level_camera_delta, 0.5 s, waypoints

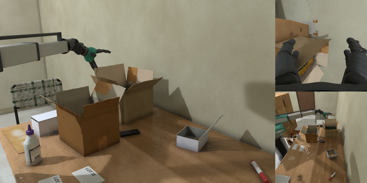R -229 239 1581, 61 51 61, 36 -86 36, 126, tips 18 -74 147, 18 74 147, -18 74 147, -18 -74 147. Camera 565, 0 27 96, 100 1 0

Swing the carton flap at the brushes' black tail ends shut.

R562513459495500505500i500500500m500500500r500500500
